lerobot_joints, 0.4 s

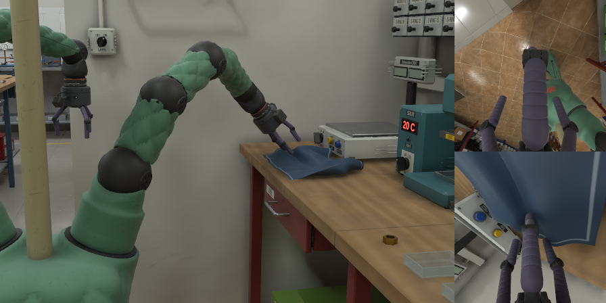R joints 33 18 24 62 -64 51 172, 517 -713 919, 7 -66 -75, -8 74 -67, 54. L joints -33 27 11 82 -18 73 40, 493 -49 974, 0 0 -100, 0 -100 0, 102. Torso joints 61. Camera -1183 -184 1269, 96 -18 -21, -18 -98 1
{"right_j1.pos": 32.8, "right_j2.pos": 17.6, "right_j3.pos": 24.0, "right_j4.pos": 61.5, "right_j5.pos": -64.2, "right_j6.pos": 50.8, "right_j7.pos": 172.1, "right_grip.pos": 53, "left_j1.pos": -33.1, "left_j2.pos": 26.9, "left_j3.pos": 10.7, "left_j4.pos": 81.8, "left_j5.pos": -17.5, "left_j6.pos": 72.7, "left_j7.pos": 40.2, "left_grip.pos": 100, "t1.pos": 60.7}

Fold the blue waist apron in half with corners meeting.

{"right_j1.pos": 33.1, "right_j2.pos": 13.3, "right_j3.pos": 37.2, "right_j4.pos": 53.3, "right_j5.pos": -65.3, "right_j6.pos": 50.4, "right_j7.pos": 173.0, "right_grip.pos": 35, "left_j1.pos": -33.1, "left_j2.pos": 27.1, "left_j3.pos": 10.7, "left_j4.pos": 81.7, "left_j5.pos": -17.6, "left_j6.pos": 72.6, "left_j7.pos": 40.2, "left_grip.pos": 100, "t1.pos": 61.3}
